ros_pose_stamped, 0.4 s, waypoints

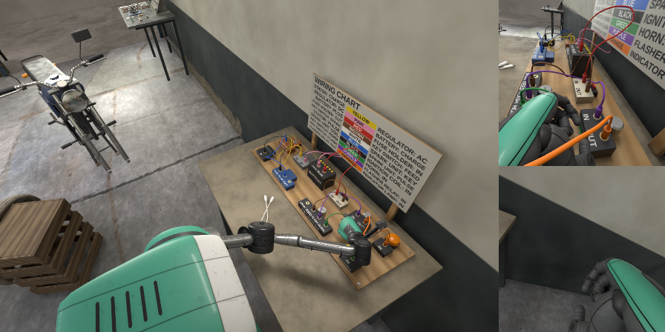R 529 -322 225, 2 9 -100, 96 -26 0, 12, tips 17 28 106, 17 66 108, 6 43 74, -10 40 66, -22 39 60. L 701 167 59, 68 14 -72, 18 -98 -2, 11, tips 17 -28 106, 17 -66 108, 7 -43 74, -10 -40 65, -21 -40 59. Base. Camera 167 -188 984, 21 66 -72, 92 -39 -8
right_pose: {position: {x: 0.5287, y: -0.3216, z: 0.2245}, orientation: {x: -0.794, y: -0.606, z: -0.034, w: 0.028}}
right_gripper: {position: 0.0116}
right_thumb: {thumb_x: 0.0174, thumb_y: 0.0280, thumb_z: 0.1060}
right_index: {index_x: 0.0173, index_y: 0.0659, index_z: 0.1081}
right_middle: {middle_x: 0.0060, middle_y: 0.0433, middle_z: 0.0738}
right_ring: {ring_x: -0.0098, ring_y: 0.0403, ring_z: 0.0662}
right_little: {little_x: -0.0217, little_y: 0.0394, little_z: 0.0596}
left_pose: {position: {x: 0.7014, y: 0.1666, z: 0.0594}, orientation: {x: -0.923, y: -0.080, z: -0.373, w: 0.044}}
left_gripper: {position: 0.0113}
left_thumb: {thumb_x: 0.0175, thumb_y: -0.0283, thumb_z: 0.1064}
left_index: {index_x: 0.0173, index_y: -0.0658, index_z: 0.1080}
left_middle: {middle_x: 0.0066, middle_y: -0.0433, middle_z: 0.0739}
left_ring: {ring_x: -0.0097, ring_y: -0.0404, ring_z: 0.0648}
left_little: {little_x: -0.0215, little_y: -0.0396, little_z: 0.0587}
base: {forward: 0.0000, left: 0.0000, turn_left: 0.000}

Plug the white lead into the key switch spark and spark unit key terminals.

right_pose: {position: {x: 0.5286, y: -0.3221, z: 0.2236}, orientation: {x: -0.794, y: -0.606, z: -0.034, w: 0.028}}
right_thumb: {thumb_x: 0.0177, thumb_y: 0.0285, thumb_z: 0.1059}
right_index: {index_x: 0.0170, index_y: 0.0655, index_z: 0.1080}
right_middle: {middle_x: 0.0057, middle_y: 0.0437, middle_z: 0.0739}
right_ring: {ring_x: -0.0098, ring_y: 0.0402, ring_z: 0.0659}
right_little: {little_x: -0.0213, little_y: 0.0393, little_z: 0.0589}
left_pose: {position: {x: 0.6906, y: 0.1668, z: 0.0594}, orientation: {x: -0.923, y: -0.078, z: -0.374, w: 0.047}}
left_gripper: {position: 0.0114}
left_thumb: {thumb_x: 0.0185, thumb_y: -0.0283, thumb_z: 0.1066}
left_index: {index_x: 0.0171, index_y: -0.0659, index_z: 0.1080}
left_middle: {middle_x: 0.0066, middle_y: -0.0437, middle_z: 0.0733}
left_ring: {ring_x: -0.0098, ring_y: -0.0403, ring_z: 0.0658}
left_little: {little_x: -0.0215, little_y: -0.0386, little_z: 0.0599}
base: {forward: 0.0001, left: -0.0004, turn_left: 0.000}
